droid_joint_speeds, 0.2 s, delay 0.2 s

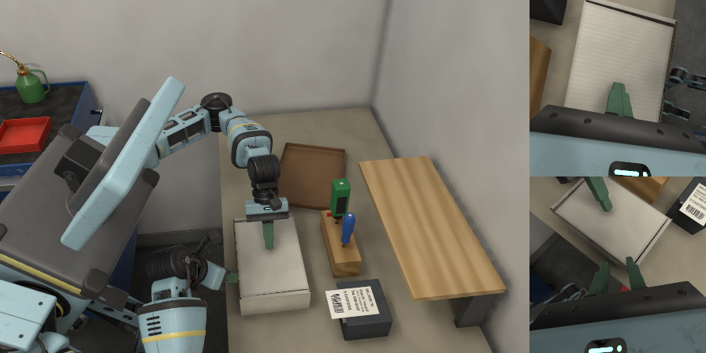R joints 105 22 -63 134 58 -92 33, 418 20 900, 40 49 -77, 88 -44 17, 30. L joints 125 58 -88 117 100 -62 -19, 496 168 849, 13 -49 -86, -97 -25 -1, 0. Torso joints 281. Base. Camera 621 -579 1788, -13 73 -68, 99 16 -2

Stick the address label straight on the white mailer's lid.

[-0.17, 0.71, -0.01, -0.03, -0.54, 0.86, -1.28, 0.73, 0.14, 0.13, 0.18, -0.04, 0.26, -0.26, -0.13, 1.00, 0.000, 0.000, 0.000, 0.00]
